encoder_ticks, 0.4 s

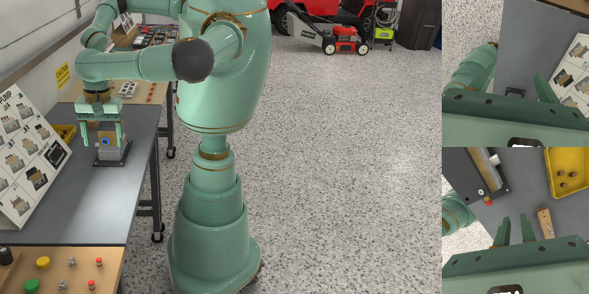R joints 96 30 -110 106 -117 85 -16, 419 -118 1027, 0 1 -100, 93 -38 0, 21. L joints 106 66 -113 115 -118 92 -81, 398 328 1070, 0 0 -100, 98 -21 0, 77. Torso joints 441. Base. Camera 331 1276 1567, -24 -84 -49, -97 25 4
3142,2394,798,3256,715,3011,1861,21,3249,2804,757,3359,706,3093,1122,77,441,0,0,2048

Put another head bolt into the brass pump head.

3155,2490,764,3229,737,2988,1694,21,3249,2803,757,3358,706,3093,1122,77,441,0,0,2048
